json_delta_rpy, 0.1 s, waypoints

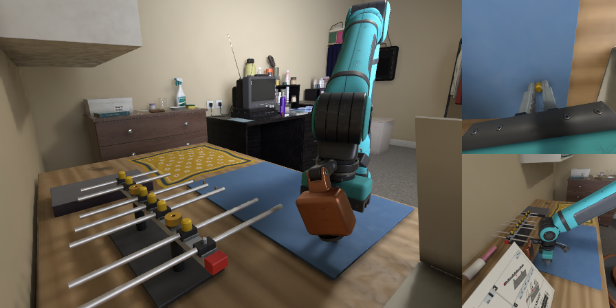R 671 90 20, 0 0 -100, 6 100 0, 14. Base. Camera 1112 200 303, -75 -60 -27, -62 79 -3

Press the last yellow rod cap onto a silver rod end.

{"arm": {"position": {"x": 0.0, "y": 0.0, "z": 20.0}, "rotation": {"roll": 0.1, "pitch": -0.1, "yaw": 0.0}, "grip": 0.00}, "base": {"forward": 0.0, "left": 0.1, "turn_left": 0.0}}
